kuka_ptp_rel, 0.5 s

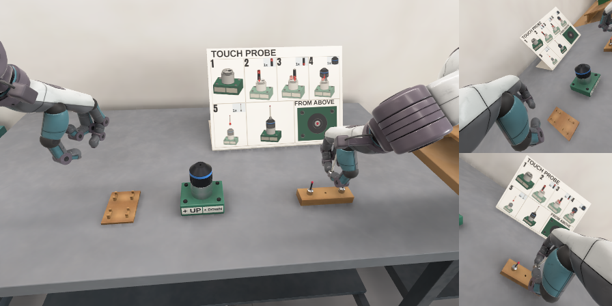R joints 125 53 -124 128 -142 76 -69, 631 -223 924, 5 -2 -100, 93 -37 5, 1, tips 24 41 133, 27 71 135, 9 54 83. L joints 91 49 -61 84 86 -65 -19, 839 269 1014, 0 0 -100, -68 73 0, 13, tips 24 -35 133, 26 -82 136, 9 -55 93. Torso joints 478. Camera 298 224 1343, 72 -38 -58, -46 -89 1

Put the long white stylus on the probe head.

R: PTP_REL {A1 2.98, A2 1.09, A3 1.87, A4 1.21, A5 4.25, A6 1.30, A7 -2.71}
R: GRIP(0.0)
L: PTP_REL {A1 -0.37, A2 -0.10, A3 -0.16, A4 -0.23, A5 0.01, A6 0.23, A7 -0.17}
SET_torso({t1 2.4})
